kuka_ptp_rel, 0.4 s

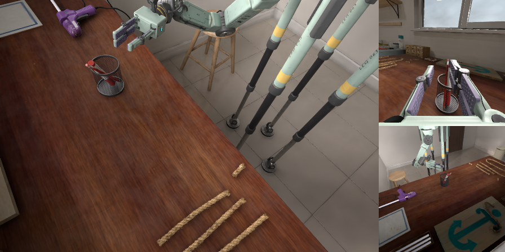R joints 68 37 -92 134 -102 34 -33, 629 285 899, 32 94 5, 94 -33 10, 35. Torso joints 585. Camera 409 791 1312, 0 -54 -84, -98 -16 10

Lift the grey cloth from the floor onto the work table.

PTP_REL {A1 0.30, A2 0.49, A3 0.74, A4 0.64, A5 0.50, A6 0.44, A7 0.65}
